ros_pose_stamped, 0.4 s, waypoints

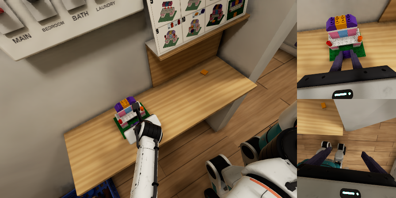R 298 -198 281, 0 0 -100, 0 -100 0, 128. L 405 468 30, 59 9 -80, 14 -99 -1, 30. Base. Camera 81 463 652, 56 -13 -82, -39 -91 -13
right_pose: {position: {x: 0.2979, y: -0.1982, z: 0.2812}, orientation: {x: 1.000, y: -0.001, z: 0.002, w: 0.001}}
right_gripper: {position: 0.1280}
left_pose: {position: {x: 0.4055, y: 0.4684, z: 0.0301}, orientation: {x: -0.947, y: -0.068, z: -0.312, w: 0.026}}
left_gripper: {position: 0.0304}
base: {forward: 0.0000, left: 0.0000, turn_left: 0.000}

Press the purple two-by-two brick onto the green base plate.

right_pose: {position: {x: 0.2990, y: -0.1973, z: 0.2815}, orientation: {x: 1.000, y: -0.001, z: 0.000, w: -0.001}}
left_pose: {position: {x: 0.4049, y: 0.4678, z: 0.0292}, orientation: {x: -0.949, y: -0.064, z: -0.307, w: 0.022}}
left_gripper: {position: 0.0424}
base: {forward: -0.0002, left: 0.0000, turn_left: 0.000}
